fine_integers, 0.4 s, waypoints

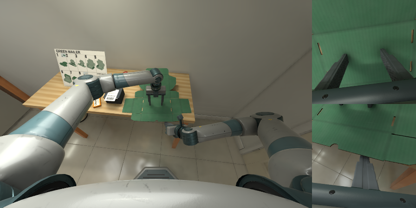R 474 -74 794, 62 34 -71, 22 -94 -26, 0. L 626 1 835, 0 0 -100, 0 -100 0, 80. Base. Head 0 52. Camera 130 -1 1468, 61 0 -79, 0 -100 0
47381,-7391,79355,-26314,-1725,-9851,0,62642,67,83492,-31414,-3,-41,7973,0,0,0,10,9069

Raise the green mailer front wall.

48525,-7428,82740,-26314,-1723,-9846,0,62630,94,83076,-31395,-7,-33,8000,8,1,1,-6,9069
